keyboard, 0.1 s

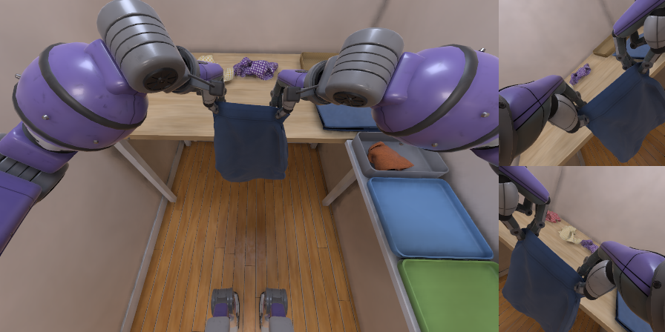R 70 292 346, -17 97 15, -21 -19 96, 1, tips 16 39 124, 24 55 125, 6 54 124, -10 43 56. L -79 279 346, 0 99 15, -25 14 -96, 0, tips 16 -41 123, 25 -54 126, 5 -52 124, -10 -43 56. Base. Head 0 57. Camera 1313, 0 84 54, 100 0 0

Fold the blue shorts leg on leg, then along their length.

R> f15 k1 x1 L> f16 k1
